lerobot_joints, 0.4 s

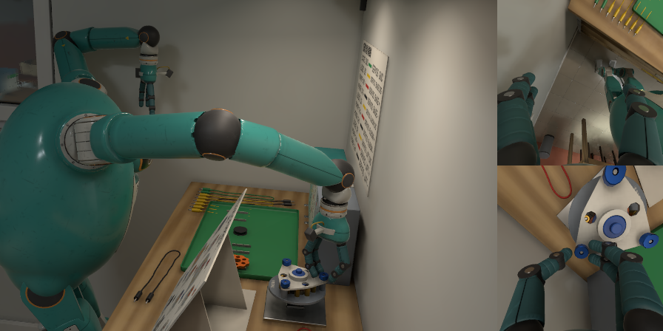R joints 105 81 -113 79 -67 67 74, 507 -464 100, 0 0 -100, -45 89 0, 24, tips 0 -21 146, 12 21 147, -12 20 147. L joints 89 123 -51 132 -55 97 -53, 253 375 299, 0 0 -100, 0 -100 0, 126, tips 0 75 145, 12 -74 147, -12 -74 147. Torso joints 467. Base. Camera -59 -1386 691, 35 88 -31, 94 -34 7
{"right_j1.pos": 105.5, "right_j2.pos": 80.9, "right_j3.pos": -112.8, "right_j4.pos": 78.5, "right_j5.pos": -66.8, "right_j6.pos": 67.2, "right_j7.pos": 74.1, "right_grip.pos": 19, "right_thumb_x.pos": 0.0, "right_thumb_y.pos": -20.5, "right_thumb_z.pos": 145.9, "right_index_x.pos": 11.5, "right_index_y.pos": 20.6, "right_index_z.pos": 147.2, "right_middle_x.pos": -11.5, "right_middle_y.pos": 19.8, "right_middle_z.pos": 146.8, "left_j1.pos": 88.8, "left_j2.pos": 122.8, "left_j3.pos": -51.2, "left_j4.pos": 132.2, "left_j5.pos": -55.4, "left_j6.pos": 96.8, "left_j7.pos": -52.6, "left_grip.pos": 100, "left_thumb_x.pos": 0.0, "left_thumb_y.pos": 75.1, "left_thumb_z.pos": 145.4, "left_index_x.pos": 11.5, "left_index_y.pos": -74.0, "left_index_z.pos": 146.6, "left_middle_x.pos": -11.5, "left_middle_y.pos": -74.0, "left_middle_z.pos": 146.6, "t1.pos": 467.1, "forward.pos": 0.0, "left.pos": 0.0, "turn_left.pos": 0.0}

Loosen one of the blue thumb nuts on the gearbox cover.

{"right_j1.pos": 109.0, "right_j2.pos": 80.5, "right_j3.pos": -118.6, "right_j4.pos": 78.9, "right_j5.pos": -64.4, "right_j6.pos": 65.2, "right_j7.pos": 126.7, "right_grip.pos": 19, "right_thumb_x.pos": 0.0, "right_thumb_y.pos": -20.6, "right_thumb_z.pos": 145.8, "right_index_x.pos": 11.5, "right_index_y.pos": 19.7, "right_index_z.pos": 147.0, "right_middle_x.pos": -11.5, "right_middle_y.pos": 19.3, "right_middle_z.pos": 146.8, "left_j1.pos": 88.8, "left_j2.pos": 122.8, "left_j3.pos": -51.2, "left_j4.pos": 132.3, "left_j5.pos": -55.4, "left_j6.pos": 96.8, "left_j7.pos": -52.6, "left_grip.pos": 100, "left_thumb_x.pos": 0.0, "left_thumb_y.pos": 75.1, "left_thumb_z.pos": 145.4, "left_index_x.pos": 11.5, "left_index_y.pos": -74.0, "left_index_z.pos": 146.6, "left_middle_x.pos": -11.5, "left_middle_y.pos": -74.0, "left_middle_z.pos": 146.6, "t1.pos": 467.2, "forward.pos": -0.2, "left.pos": 0.0, "turn_left.pos": 0.0}
